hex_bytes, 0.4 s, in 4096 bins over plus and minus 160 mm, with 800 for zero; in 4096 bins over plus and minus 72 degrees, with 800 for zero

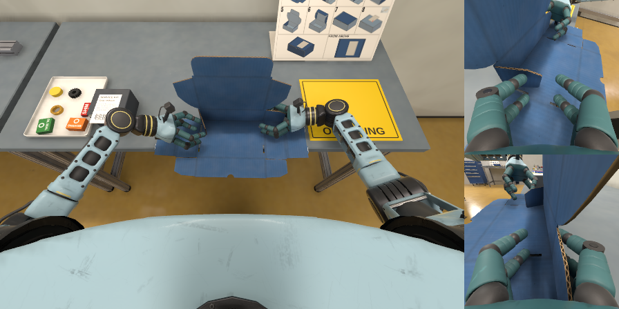R 111 568 379, -95 30 7, 7 -3 100, 38, tips 19 -28 131, 19 27 131, -19 28 131, -19 -28 131. L -114 551 329, 81 55 21, 32 -11 -94, 42, tips 19 28 131, 19 -30 131, -19 -28 131, -19 28 131. Base. Head 0 66. Camera 1418, 0 91 41, 100 0 0

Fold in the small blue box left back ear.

800800800800800800C8880080080080080D8038008008008008008009217E99B892382B74EA9B8008008008008117FF800800800800800800800800800800800
